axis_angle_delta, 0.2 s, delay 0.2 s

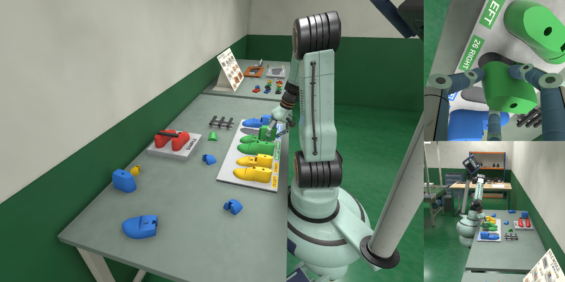R -118 -364 73, 20 -14 -97, 80 -55 25, 41, tips 0 -24 146, 27 15 146, -27 16 146. Base. Camera 425 396 598, -25 -81 -54, -95 30 -1

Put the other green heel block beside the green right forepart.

position: -0.1 0.0 -0.2; rotation: 0.32 0.95 -0.03 0.5; gripper: 2.6; thumb: 0.0 0.7 -0.3; index: -2.2 -0.6 -0.8; middle: 2.2 -0.7 -0.8
base: 0.0 0.0 0.0
